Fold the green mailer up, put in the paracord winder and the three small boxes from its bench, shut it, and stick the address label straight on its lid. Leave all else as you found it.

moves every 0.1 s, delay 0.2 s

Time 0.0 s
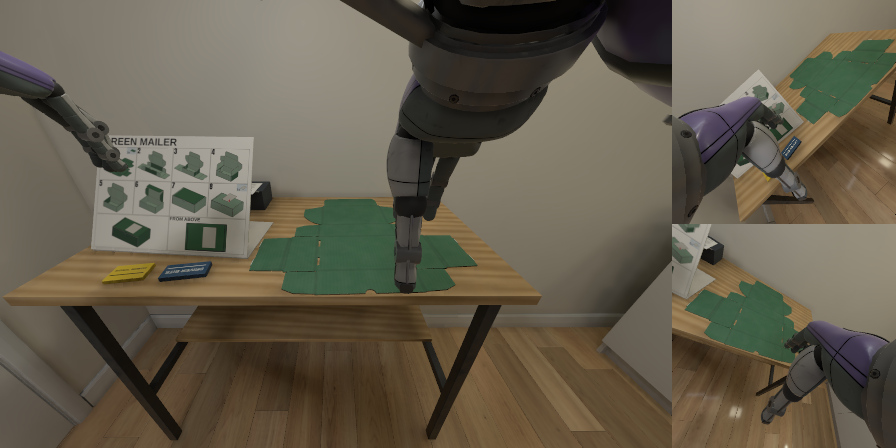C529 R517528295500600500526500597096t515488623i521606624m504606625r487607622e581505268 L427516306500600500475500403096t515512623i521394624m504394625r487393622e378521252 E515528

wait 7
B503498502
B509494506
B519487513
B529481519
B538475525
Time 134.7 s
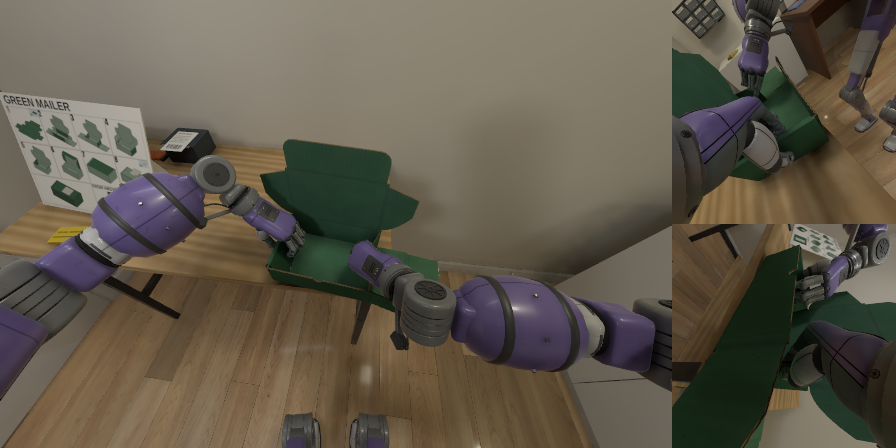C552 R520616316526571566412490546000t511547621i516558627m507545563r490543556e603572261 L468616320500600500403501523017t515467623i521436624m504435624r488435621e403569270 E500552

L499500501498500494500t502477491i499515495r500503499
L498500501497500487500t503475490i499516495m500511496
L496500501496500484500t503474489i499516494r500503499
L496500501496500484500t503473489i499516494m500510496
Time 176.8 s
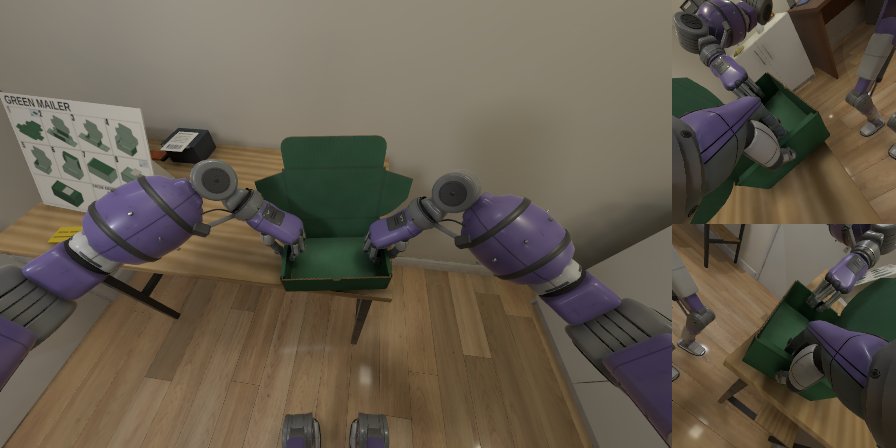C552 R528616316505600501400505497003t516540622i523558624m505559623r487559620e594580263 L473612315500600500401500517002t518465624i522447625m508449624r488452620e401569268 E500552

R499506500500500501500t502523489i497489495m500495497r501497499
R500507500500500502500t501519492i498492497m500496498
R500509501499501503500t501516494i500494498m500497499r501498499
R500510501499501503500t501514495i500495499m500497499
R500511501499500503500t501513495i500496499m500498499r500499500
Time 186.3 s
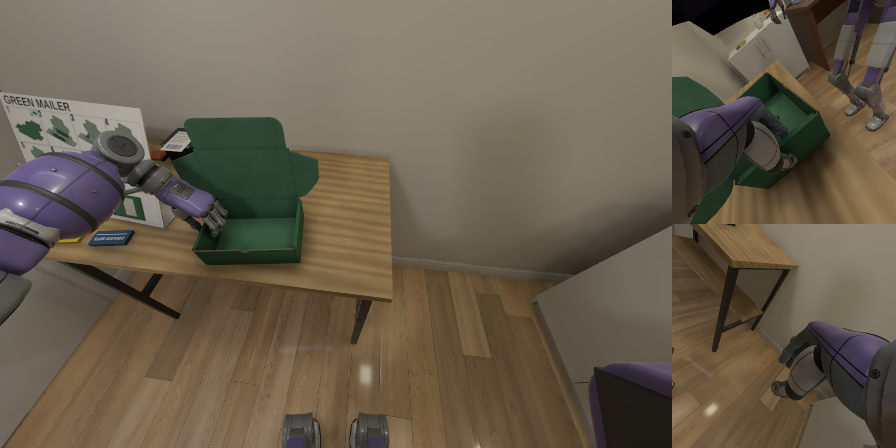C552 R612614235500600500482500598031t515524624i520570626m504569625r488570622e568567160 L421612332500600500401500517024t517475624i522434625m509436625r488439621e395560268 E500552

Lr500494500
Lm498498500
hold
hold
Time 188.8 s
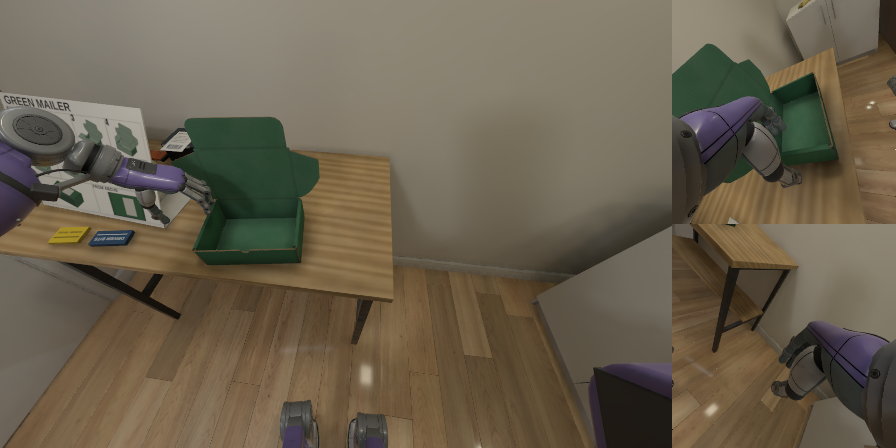C552 R612614235500600500482500598031t515524624i520570626m504569625r488570622e568567160 L417593329500600500407500463071t515496624i521410625m504410625r488410621e382549252 E500552

B506525500
B507529500
B508533500
B508536500
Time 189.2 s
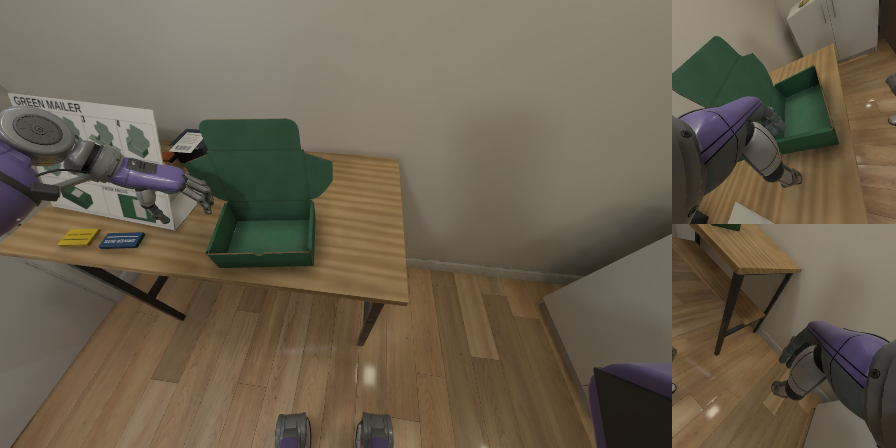C552 R612614235500600500482500598031t515524624i520570626m504569625r488570622e570567160 L417593329500600500407500463071t515496624i521410625m504410625r488410621e383549251 E500552

B508537500
B509538500
B509538500
B509537500
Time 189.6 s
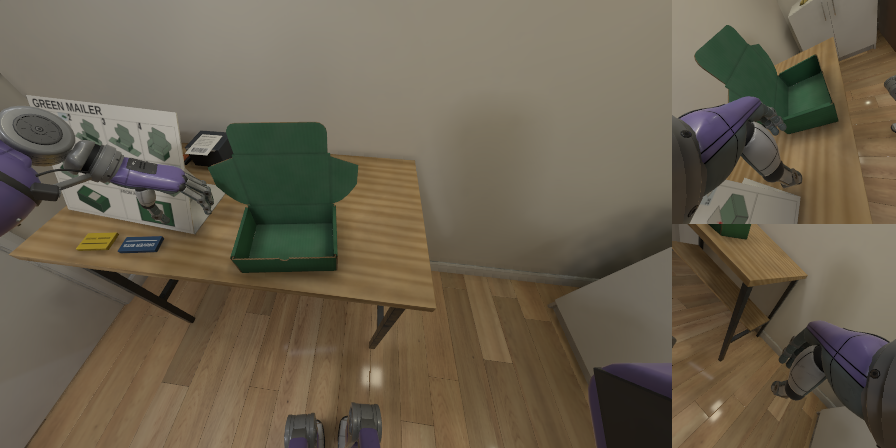C552 R612614235500600500482500598031t515524624i520570626m504569625r488570622e570567160 L417593329500600500407500463071t515496624i521410625m504410625r488410621e384549251 E500552

B508537500
B508534500
B507531500
B506527500
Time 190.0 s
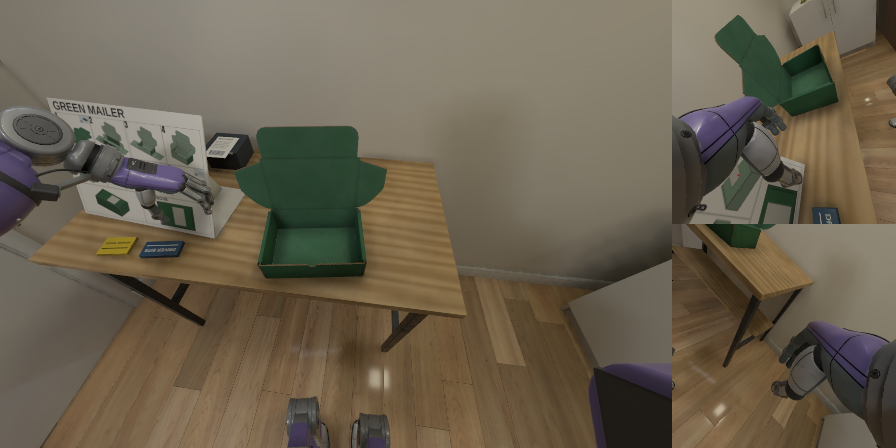C552 R612613235500600500482500598031t515524624i520570626m504569625r488570622e570567160 L417593329501600500407500463071t515496624i521410625m504410625r488410621e384549251 E500552

B505524500
B504519500
B503514500
B502508500
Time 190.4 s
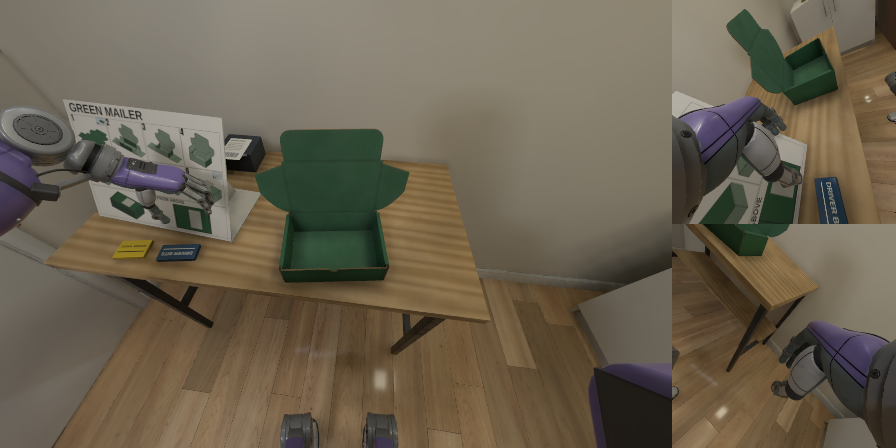C552 R612613235500600500482500598031t515524624i520570626m504569625r488570622e569567160 L418593329501600500407500463071t515496624i521410625m504410625r488410621e383549252 E500552

hold
hold
hold
hold
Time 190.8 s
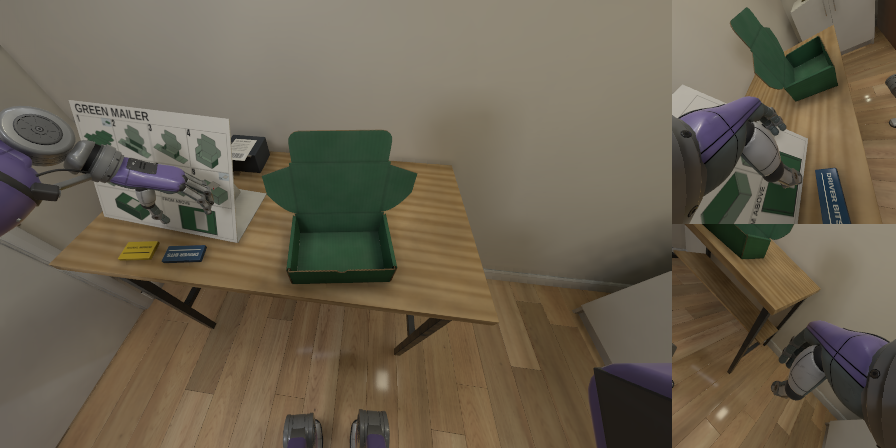C552 R612613235500600500482500598031t515524624i520570626m504569625r488570622e568567160 L418593329501600500407500463071t515496624i521410625m504410625r488410621e382549252 E500552

hold
E505500
E524500
E554500
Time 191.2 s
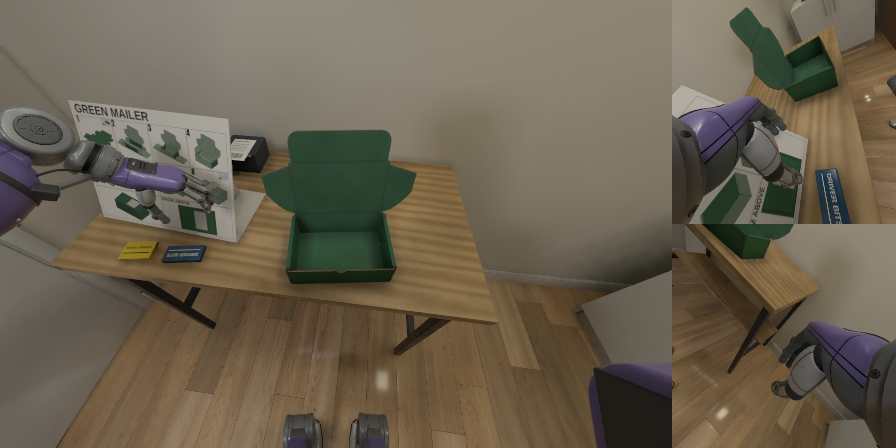C552 R612613235500600500482500598031t515524624i520570626m504569625r488570622e568567160 L418593329501600500407500463071t515496624i521410625m504410625r488410621e382549252 E500552

E581500
E591500
E577500
hold
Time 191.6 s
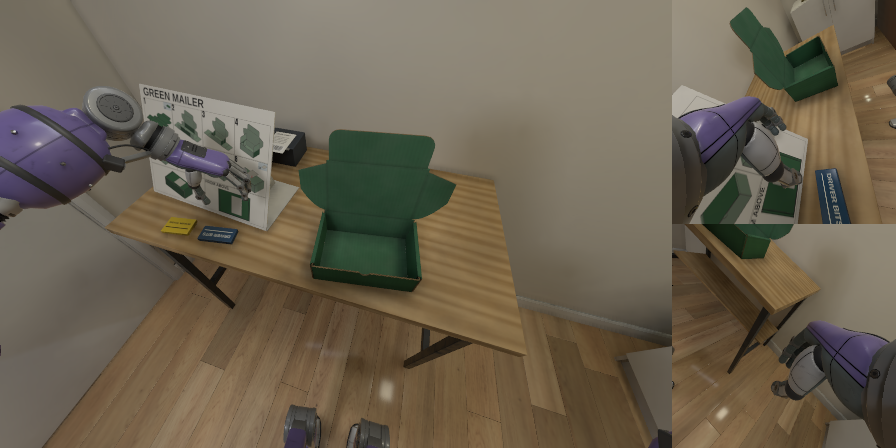C552 R611614211500600500504500600031t515524624i520570626m504569625r488570622e551567147 L441593345500600500401500484071t515496624i521410625m504410625r488410621e389549277 E513552

hold
hold
hold
hold
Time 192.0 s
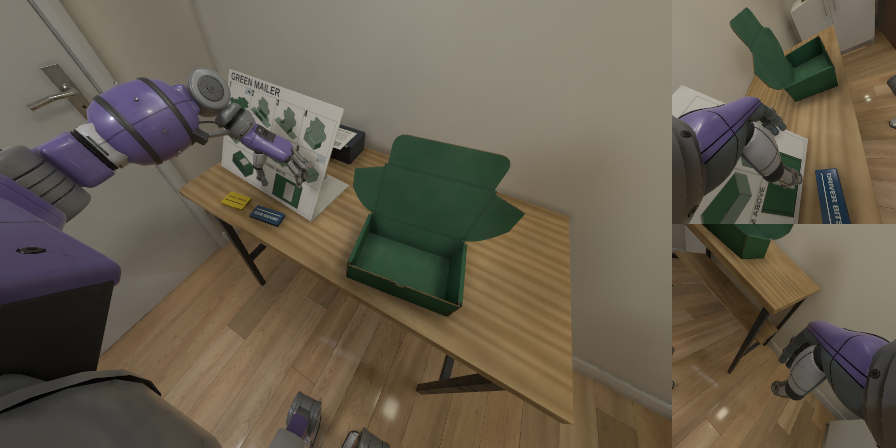C552 R604614188500600500525500597031t515524624i520570626m504569625r488570622e532567138 L467593355500600500400500506071t515496624i521410625m504410625r488410621e402549299 E525552

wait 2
L497504500500492500500
L493509500500485500500
L491511499500482500500
L491511499500481500500
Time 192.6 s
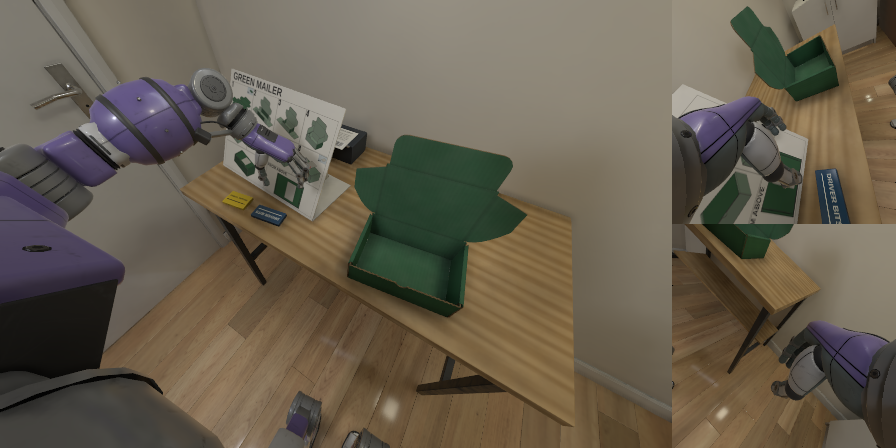C552 R604614187500600500525500597031t515524624i520570626m504569625r488570622e532567138 L467594355500600500400500502071t515496624i521410625m504410625r488410621e401549299 E525552

L492512499500480500500
L492512499500481500500
L492512499500481500500
L492512500501481500500
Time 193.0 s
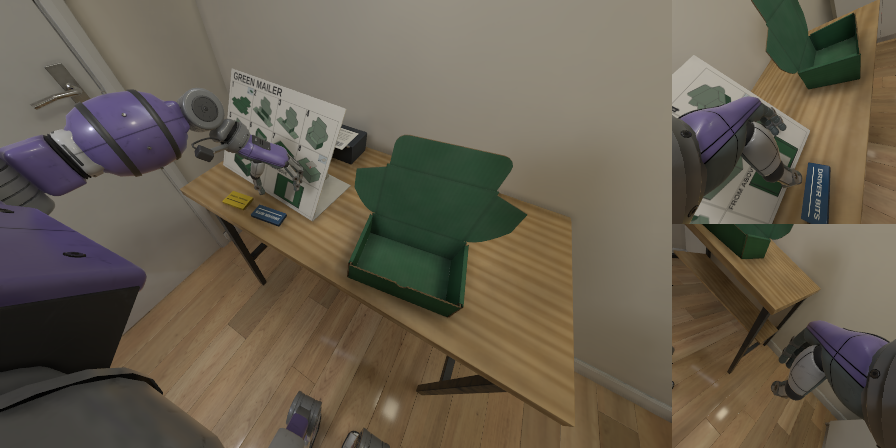C552 R604614187500600500525500597031t515524624i520570626m504569625r488570622e532567138 L463599355500600499403500475071t515496624i521410625m504410625r488410621e395545294 E525552

L492512499501481500500
L492511499500481500500
L492511499500481500500
L492512499500481500500
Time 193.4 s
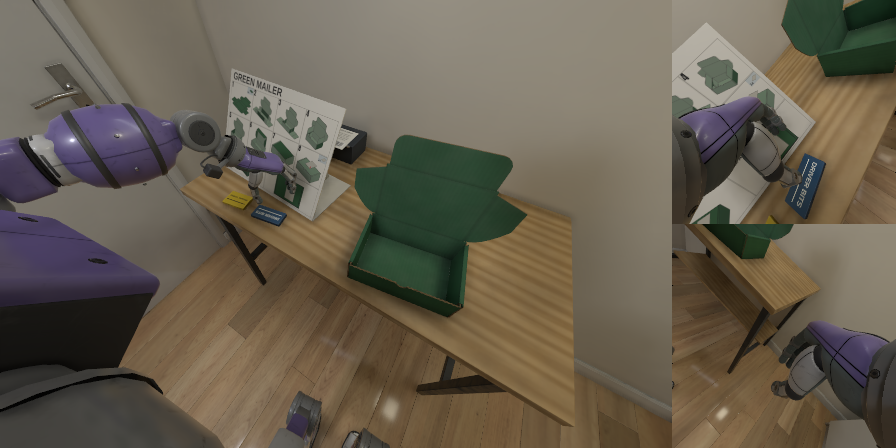C552 R604614187500600500525500597031t515524624i520570626m504569625r488570622e532567138 L460604355500600500414500450071t515496624i521410625m504410625r488410621e391541290 E525552

L492512499500481500500
L492512499500481500500
L492511499500481500500
L491511499500480500500
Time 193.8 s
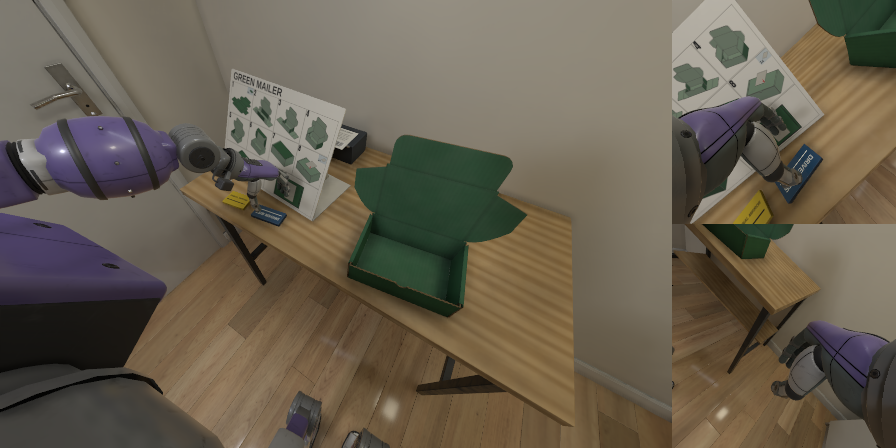C552 R604614187500600500525500597031t515524624i520570626m504569625r488570622e532567138 L457608354500600500430500428071t515496624i521410625m504410625r488410621e389538287 E525552

L492511499500480500500
L493511499500482500500
L496512499500489500500
L498513500
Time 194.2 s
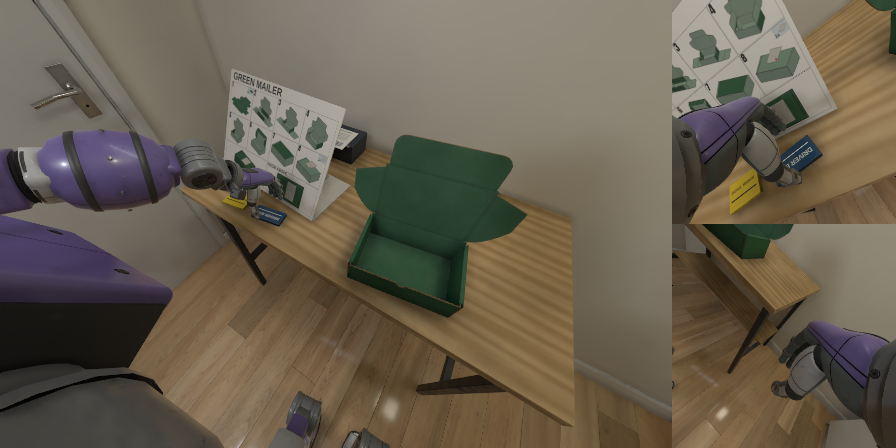C552 R604614187500600500525500597031t515524624i520570626m504569625r488570622e532567138 L453613354500600500453500412071t515496624i521410625m504410625r488410621e388538286 E525552

L499514500
L500513500
L500512500
L500512500
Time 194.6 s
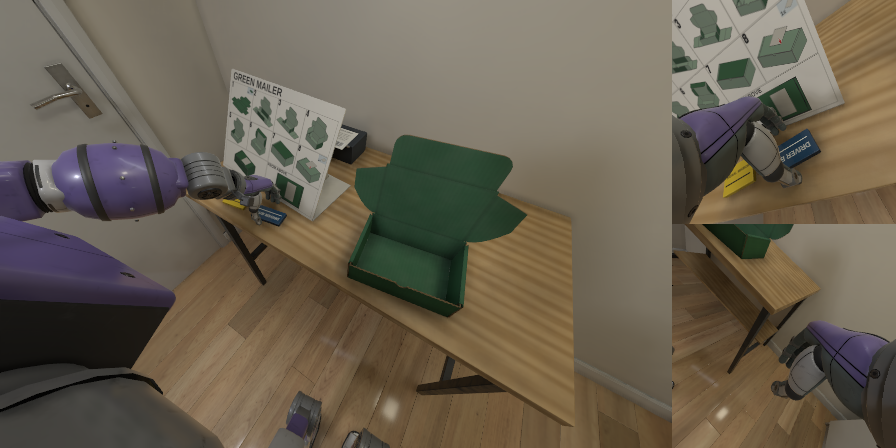C552 R604614187500600500525500597031t515524624i520570626m504569625r488570622e532567138 L452618354500600500462500407071t515496624i521410625m504410625r488410621e389541286 E525552

L500508500
hold
L500501500m500499501
hold
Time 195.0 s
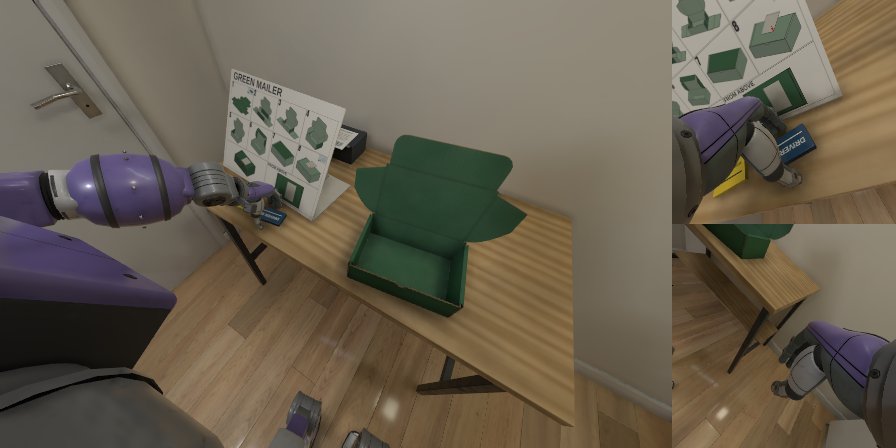C552 R604614187500600500525500597031t515524624i520570626m504569625r488570622e532567138 L452623354500600500462500408071t515496624i521410625m504411625r488410621e390544287 E525552

Lt500496500i500504500m500503501r500503500
Lt500494500i500506500m500505500r500505500
Lt500494500r500505500
Lt500495500i500506500m500505500r500505500
Lt500495500i500505500m500505500r500505500
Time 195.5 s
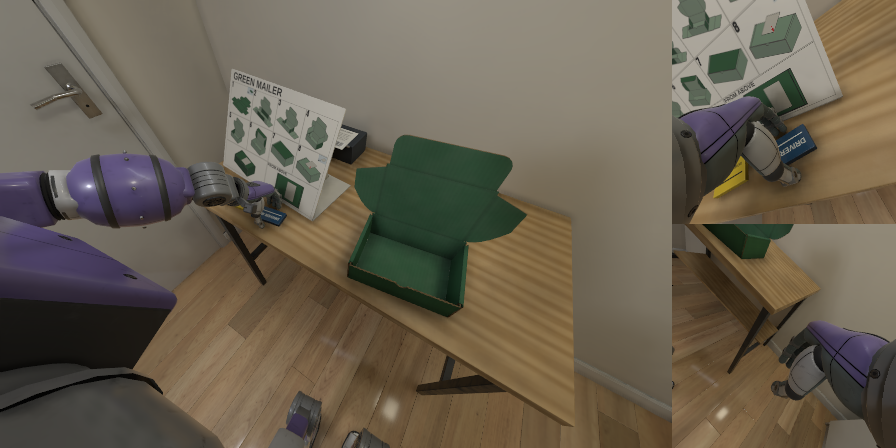C552 R604614187500600500525500597031t515524624i520570626m504569625r488570622e532567138 L452623354500600500462500408063t515492624i521415625m504413625r488414621e390544287 E525552

Lt500495500i500505500m500505500r500505500
Lt500495500i500505500m500505500r500505500
Li500505500m500505500r500505500
Lt500496500i500505500m500505500r500505500
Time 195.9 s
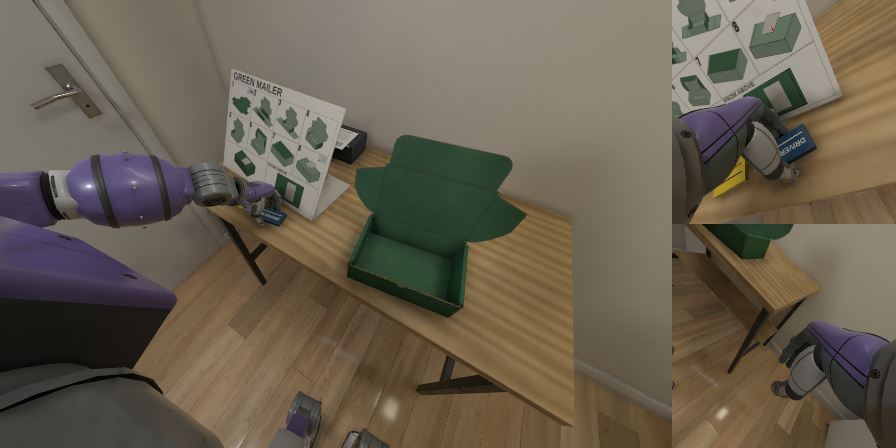C552 R604614187500600500525500597031t515524624i520570626m504569625r488570622e532567138 L452623354500600500462500408053t515488624i521420625m504419625r488420621e390544287 E525552

Lt500496500i500505500m500505500r500505500
Lt500496500i500505500m500505500r500505500
Lt500496500i500505500m500504500r500505500
Lt500501500i500505500m500505500r499500500
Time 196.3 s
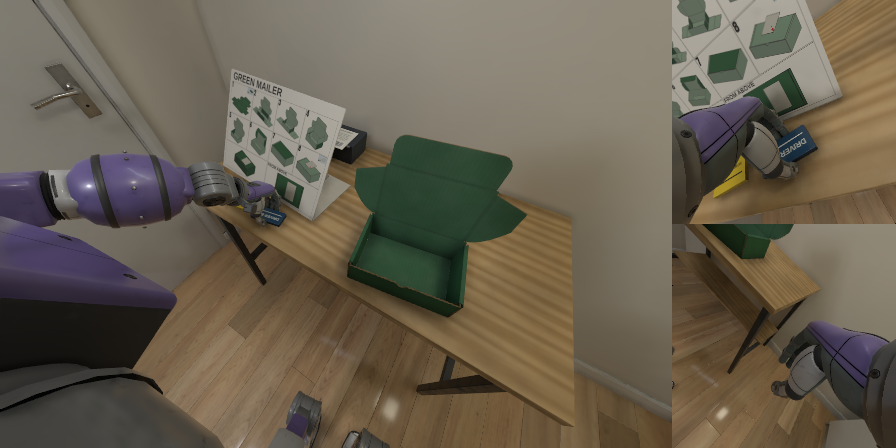C552 R604614187500600500525500597031t515524624i520570626m504569625r488570622e532567138 L452623354500600500462500408044t515484624i521424625m504425625r488426621e390544287 E525552

L499499500i500505500m500499500r500499500
L499496499t500497500i500501500m499500500r500501500
L500493500t501490499i500502499m500501499r500501500
L501490500t501484498i499505499m500504499r500502500
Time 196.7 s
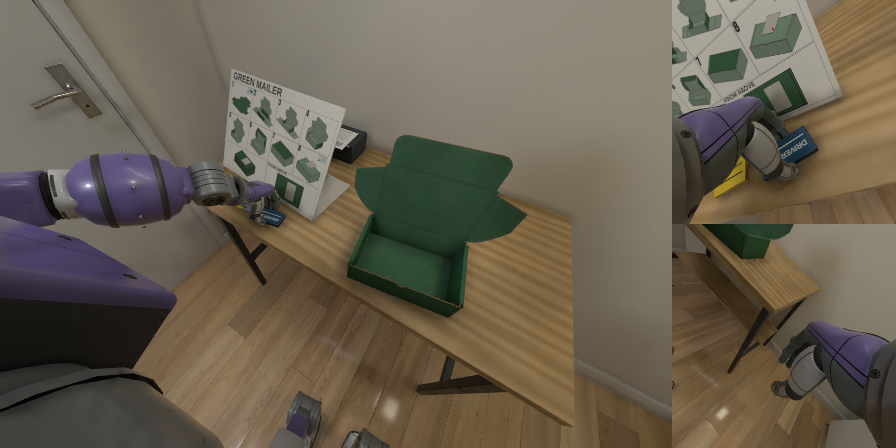C552 R604614187500600500525500597031t515524624i520570626m504569625r488570622e532567138 L452622354500600500462500408043t515486624i521428626m504427625r487427622e389544287 E525552

L504486497t501484497i499508498r500502500
L509480493i500509499m500506499
L513477490i500510498r500503499
L515475489t500486498
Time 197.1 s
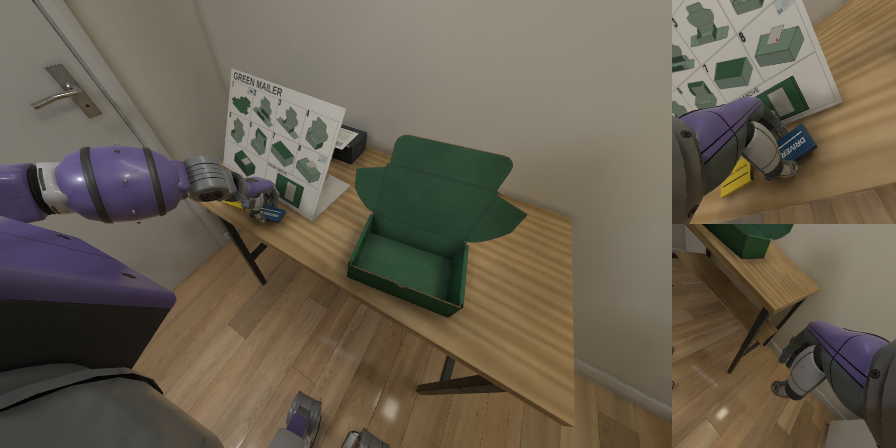C552 R604613187500600500525500597031t515524624i520570626m504569625r488570622e532567138 L453618353500600500462500408040t516482624i521427625m504427625r487428622e389542286 E525552

L511481491t500485498
L505492495
hold
hold
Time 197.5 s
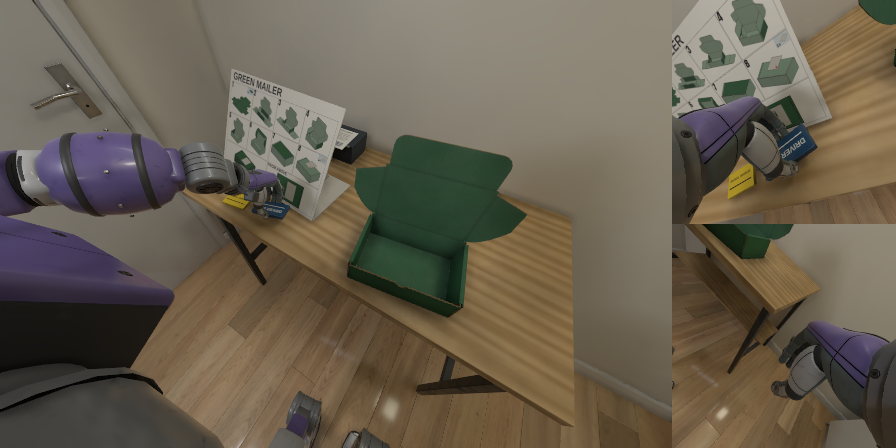C552 R604614187500600500525500597031t515524624i520570626m504569625r488570622e532567138 L458609349500600500462500408040t515483624i521427625m504428625r487429621e388538286 E525552

L502499499
L515492493
L529485486
L538482482500501500500e511519511
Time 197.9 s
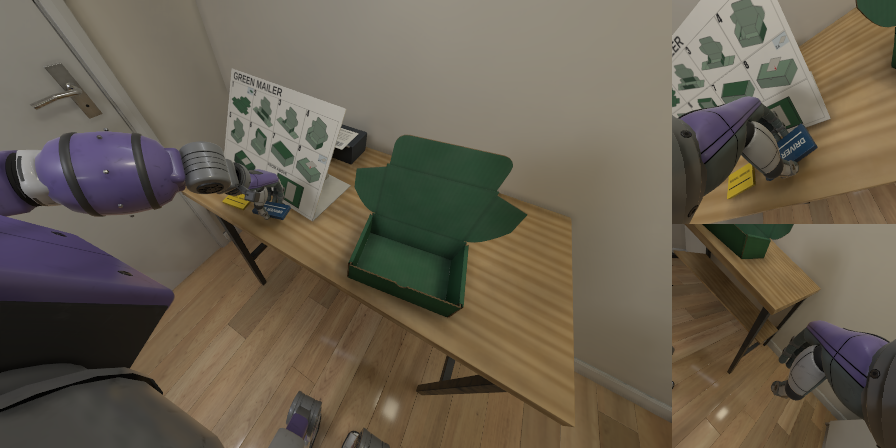C552 R604613187500600500525500597031t515524624i520570626m504569625r488570622e532567138 L458609348500600500462500407040t515483624i521427625m504428625r487429621e388538286 E525552

L539482481
L539482481500501500500
L538483481500501500500
L537487482
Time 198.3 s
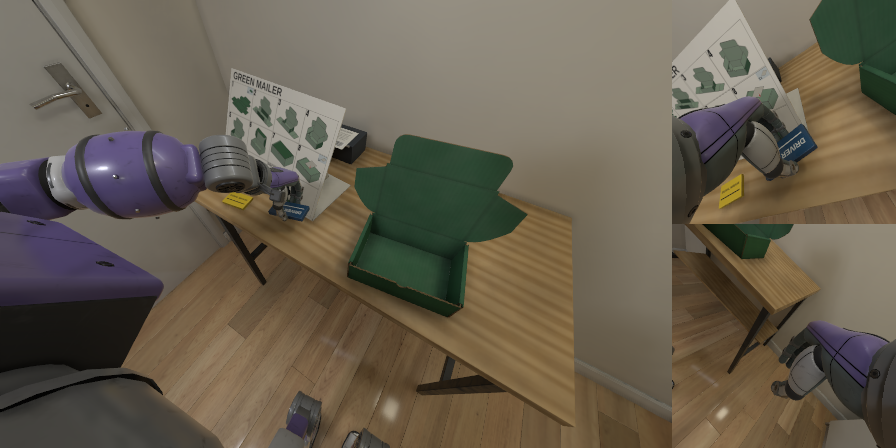C552 R604613187500600500525500597031t515524624i520570626m504569625r488570622e532566138 L474601341500600500461500408040t515483624i521427625m504428625r487430621e392546290 E525552

L537492483
L537495484
L538496484
L538495484
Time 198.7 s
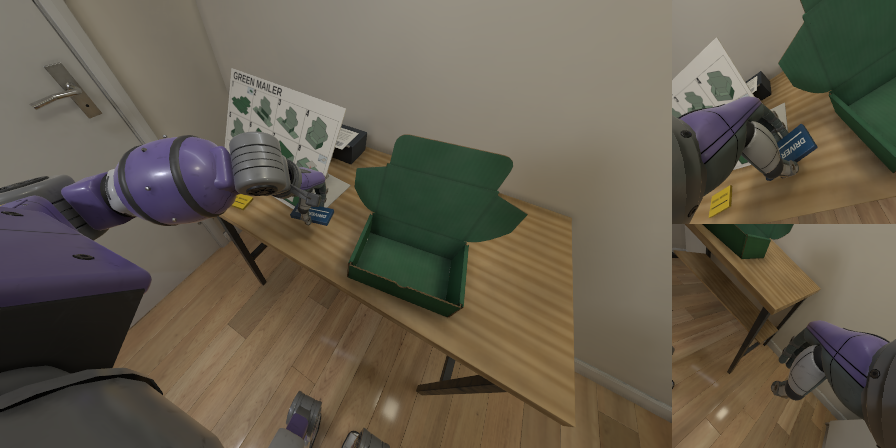C552 R604613187500600500525500597031t515524624i520570626m504569625r488570622e532566138 L489597334500600500461500408040t515483624i521427625m504428625r487430621e403558297 E525552

L537496484t500484497r500500501e541518515
L537498484
L538500484
L538501484r500502500
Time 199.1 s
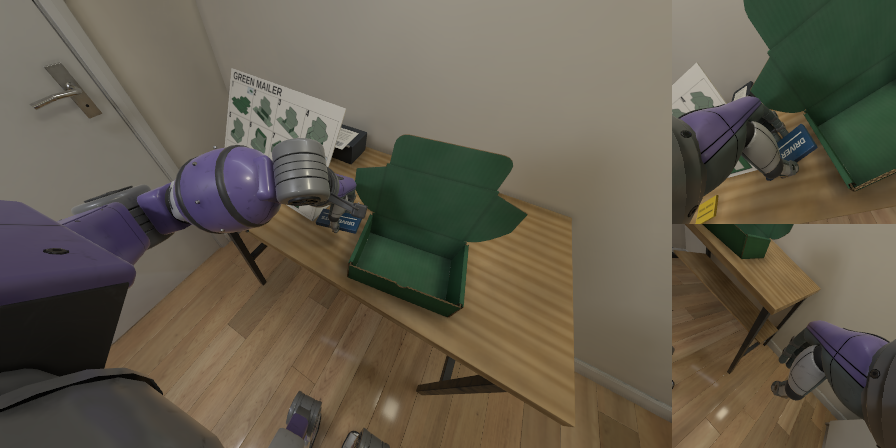C552 R604613187500600500525500597031t515524624i520570626m504569625r488570622e532566138 L505595327500600500461500408040t515483624i521427625m504427626r487429622e420568304 E525552

L538501484
L539501483
L539501483e544506502
L539501483
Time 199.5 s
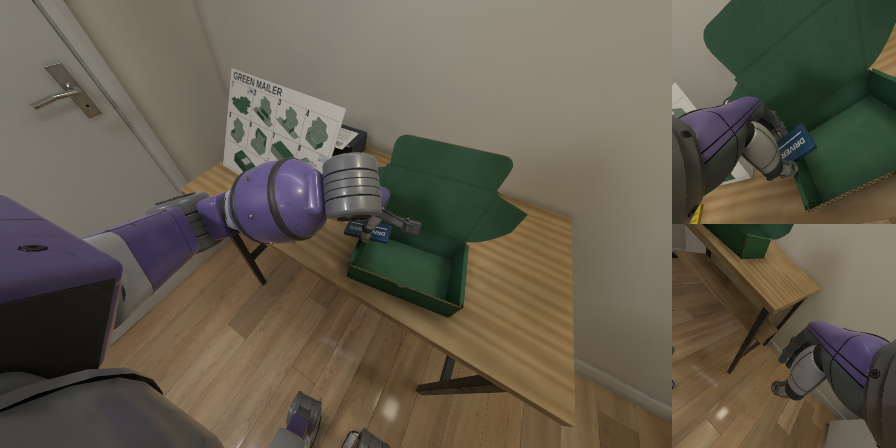C552 R604613187500600500525500597031t515524624i520570626m504569625r488570622e532566138 L520595321500600500461500408040t515483624i521427625m504427626r487430622e438574307 E525552

L539502483
L537508486
L536513489
L535516491e529503493
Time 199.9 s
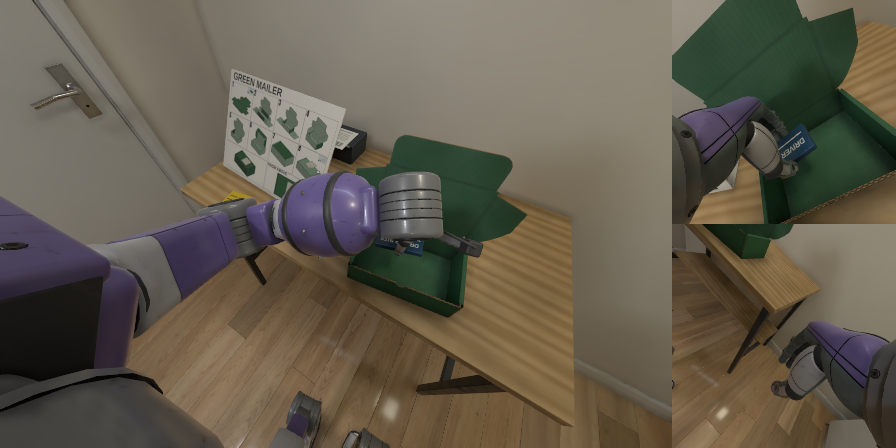C552 R604614187500600500525500597031t515524624i520570626m504569625r488570622e532567138 L537596314500600500461500408040t515483624i521427625m504427626r487430622e456577307 E525552

L533517492
L522521496
L512525499
L505527501
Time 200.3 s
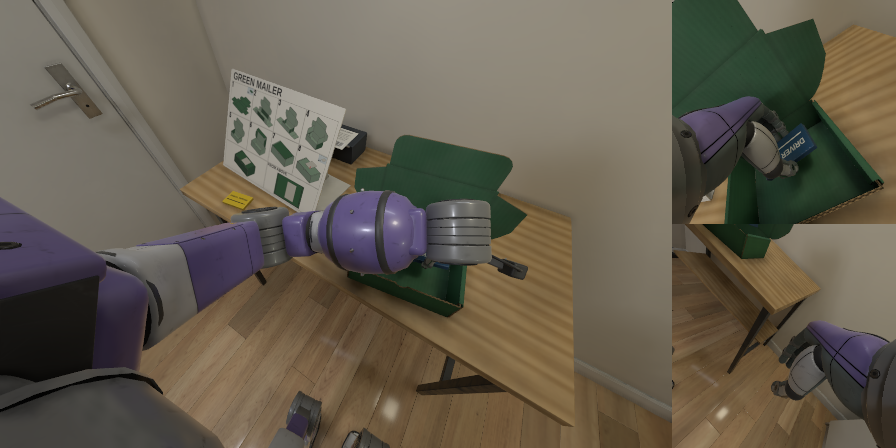C552 R604614187500600500525500597031t515524624i520570626m504569625r488570622e532567138 L551603310500600500461500408040t515482624i521427625m504427626r487430622e469578304 E525552

L504527501
L503521501
L501515500e498502499
L500511500
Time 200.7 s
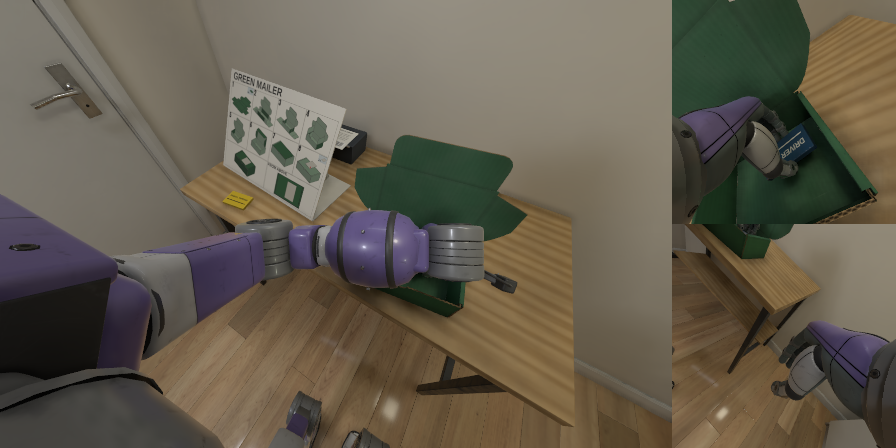C552 R604614187500600500525500597031t515524624i520570626m504569625r488570622e532567138 L553615311500600500461500408040t515482624i521427625m504427626r487430622e470582300 E525552

L500511501
L500511501
L500511500
hold
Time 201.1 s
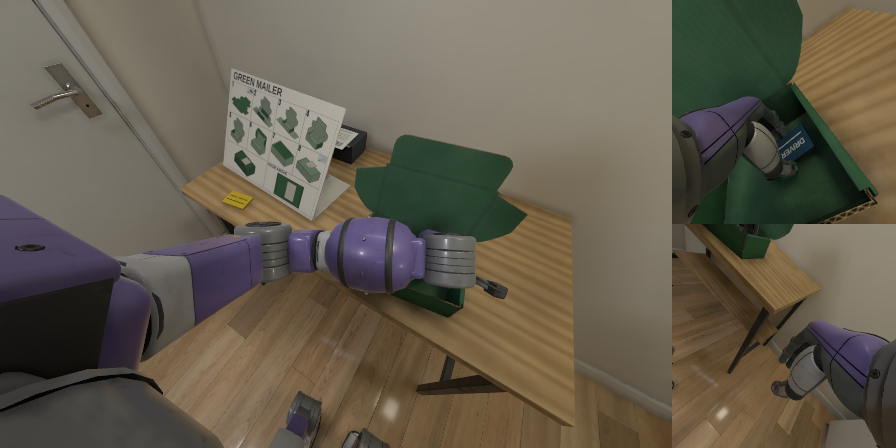C552 R604613187500600500525500597031t515524624i520570626m504569625r488570622e532567138 L554619311500600500461500408040t515482624i521427625m504427626r487430622e469583299 E525552

L499504499
L500501500
Li500508498r501504499
L500501500t500488498i500506499m500504499r501503499
